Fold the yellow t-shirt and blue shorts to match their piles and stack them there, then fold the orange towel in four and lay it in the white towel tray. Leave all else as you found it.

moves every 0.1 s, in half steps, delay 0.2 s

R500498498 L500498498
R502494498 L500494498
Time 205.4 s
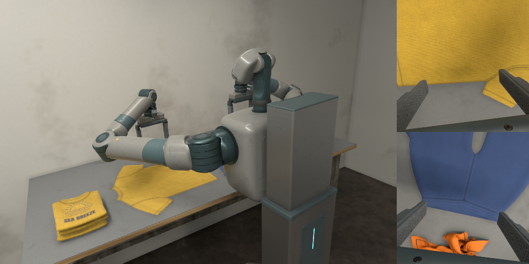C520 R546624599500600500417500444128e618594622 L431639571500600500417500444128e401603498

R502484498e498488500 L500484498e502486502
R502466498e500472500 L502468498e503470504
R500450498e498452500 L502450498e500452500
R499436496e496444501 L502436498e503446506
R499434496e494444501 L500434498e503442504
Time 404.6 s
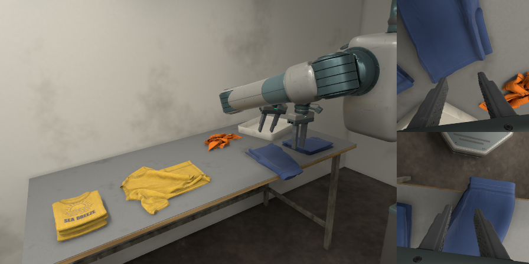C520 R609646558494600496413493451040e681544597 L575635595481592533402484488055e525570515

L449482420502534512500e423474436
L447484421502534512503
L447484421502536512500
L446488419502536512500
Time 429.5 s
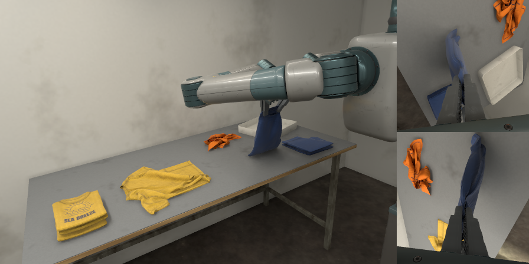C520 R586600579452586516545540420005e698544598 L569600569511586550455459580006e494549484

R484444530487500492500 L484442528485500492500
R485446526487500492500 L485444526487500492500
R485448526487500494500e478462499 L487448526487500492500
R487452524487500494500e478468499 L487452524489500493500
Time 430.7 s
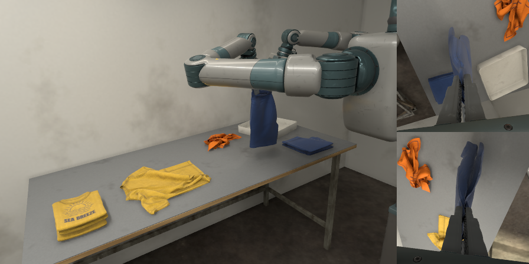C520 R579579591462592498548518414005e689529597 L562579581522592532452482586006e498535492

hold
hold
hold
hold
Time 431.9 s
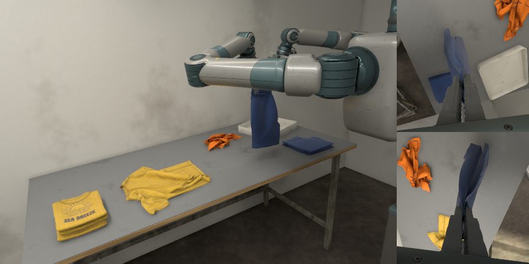C520 R579578591462592498548518414005e689529597 L562578581522592532452482586006e498535492

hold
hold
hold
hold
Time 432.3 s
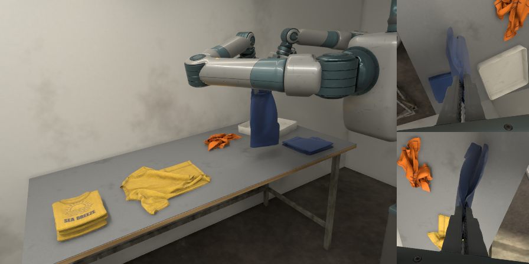C520 R579578591462592498548518414005e689529597 L562578581522592531452482586006e498535492

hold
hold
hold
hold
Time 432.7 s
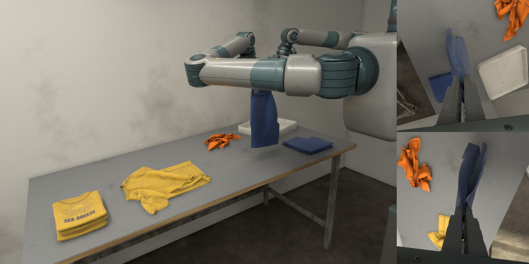C520 R579578591462592498548518414005e689529597 L562578581522592532452482586006e498535492

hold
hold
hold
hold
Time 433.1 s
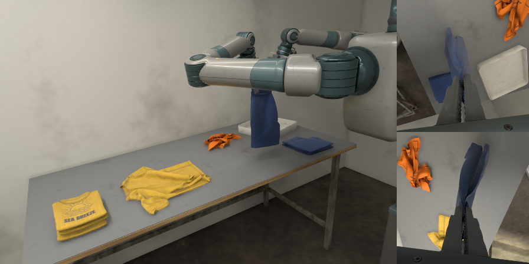C520 R579578591462592498548518414005e689529597 L562578581522592532452482586006e498535492

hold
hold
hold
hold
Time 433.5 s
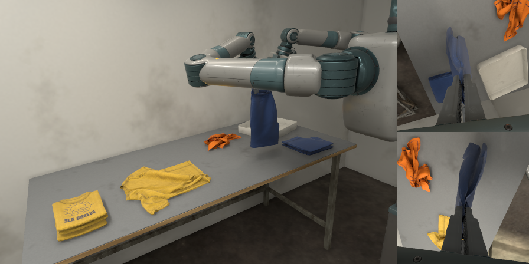C520 R579578591462592498548518414005e689529597 L562578581522592532452482586006e498535492

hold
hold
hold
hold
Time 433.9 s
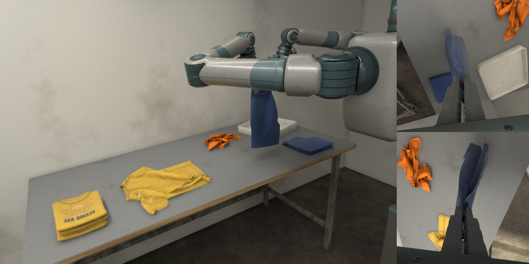C520 R579578591462592498548518414005e689529597 L562578581522592532452482586006e498535492

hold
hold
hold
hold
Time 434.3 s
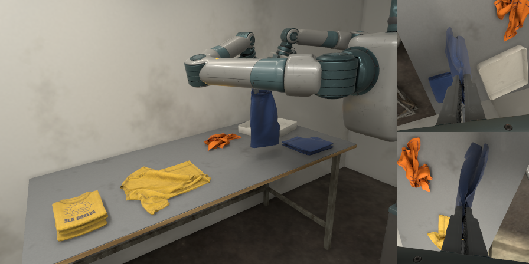C520 R579578591462592498548518414005e689529597 L562578581522592532452482586006e498535492

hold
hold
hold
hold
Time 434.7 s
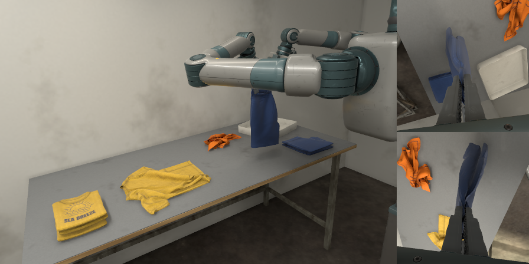C520 R579578591462592498548518414005e689529597 L562578581522592532452482586006e498535492

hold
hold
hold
B502494500
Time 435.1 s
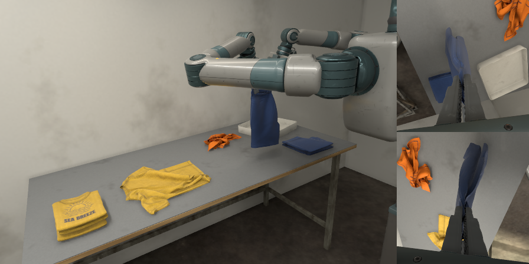C520 R579578591462592498548518414005e689529597 L562578581522592532452482586006e498535492

B506483500
B510470501
B514460501
L513500506498500502500 B517451501
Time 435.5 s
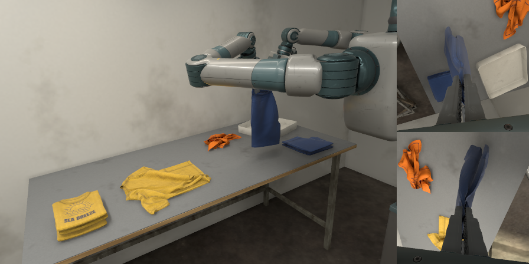C520 R583578595462593498549518415005e694529603 L565578585523592532451482586006e503535498

L506498501 B519445501
B520442501
B520442501
B519444501
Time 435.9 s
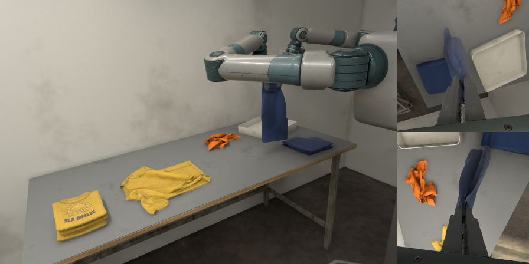C520 R601578615462592497549518414005e711529621 L583578604522592531451482586006e520535516

B517448501
B515455501
B513464501
B509475500
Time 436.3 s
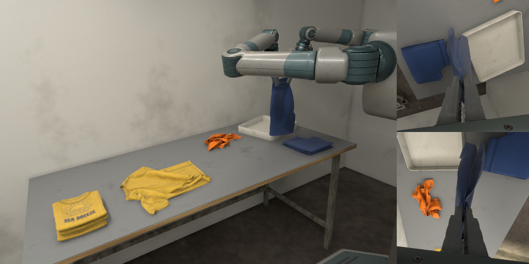C520 R617578632461592497549518415005e727529639 L600578622521593531451482585006e536535532

B504487500
hold
hold
hold
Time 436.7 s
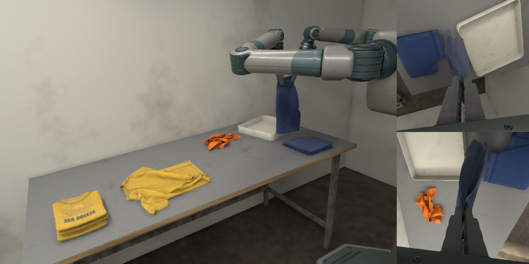C520 R622578638461592497549518415005e731529644 L605578627521593531451482585006e541535537

R504500501500500498500
hold
hold
hold
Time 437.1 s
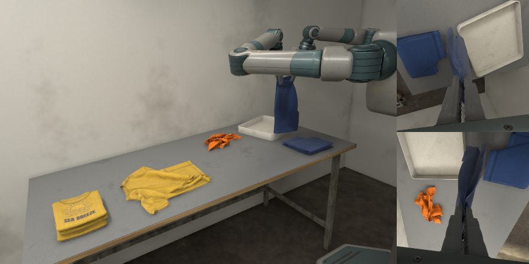C520 R621578637462593497549517415005e731529644 L604578626522592532451482585006e541535538

hold
hold
hold
hold
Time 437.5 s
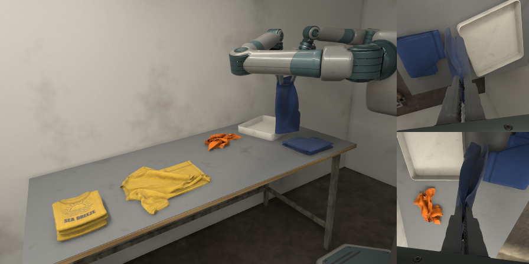C520 R621578637462593497549517415005e731529644 L604578626521592532451482585006e541535538

hold
hold
R507500493 L507500493
R513500488 L513500490
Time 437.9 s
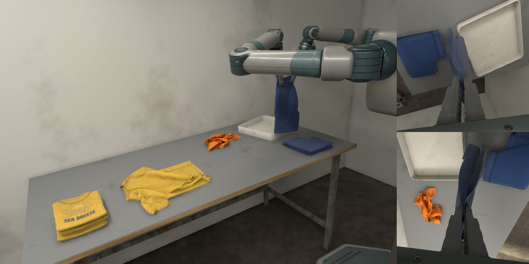C520 R621578637462593497549517415005e731529644 L604578627521592531451482585006e541535538

R518502485 L518502485498500500500
R522504483 L524502483
R526504480498500498500 L528506480498500498500
R530506480 L529506478
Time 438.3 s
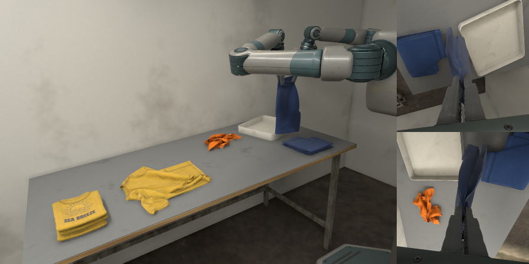C520 R623579635462593497549518415005e733529644 L606579625521593531451483585006e542535538

R531506478498498498500 L529508478498498498500
R531506476498498498500 L531506478
R531504476 L531506478
R531504476498500498500 L531506478498500498500
